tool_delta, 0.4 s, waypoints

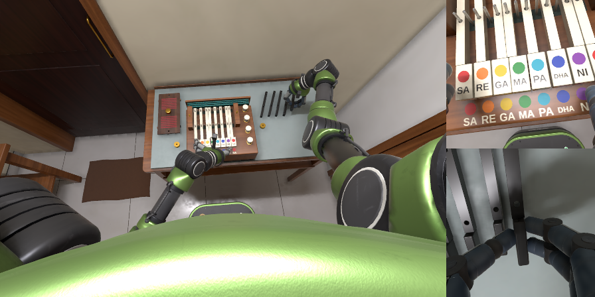R 350 840 570, 8 100 -3, 96 -8 -26, 6, tips 0 -12 144, 12 11 146, -12 11 145. L -44 777 313, -5 77 64, 98 16 -12, 126, tips 0 75 145, 12 -74 146, -12 -74 146. Base. Camera 918, 0 93 36, 100 0 0

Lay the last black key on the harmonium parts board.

R505508539499501499494t500517492i500483492m500486493 L500500500500501499499t500499500i500500500m500500500 B500500500
